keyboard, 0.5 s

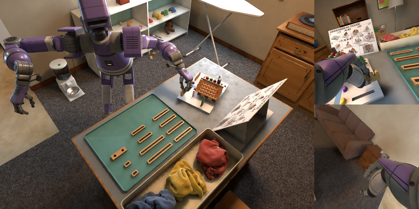R -694 814 675, 0 100 0, -41 0 -91, 34, tips 15 22 125, 24 71 126, 6 71 125, -10 40 66. L 173 913 915, -7 93 -36, -83 15 54, 3, tips 15 -38 124, 24 -56 126, 6 -57 125, -11 -43 56. Base. Camera 1816, 0 76 65, 100 1 0

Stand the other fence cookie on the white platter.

L> d8 f20 w29 i3 q1 l6 x3
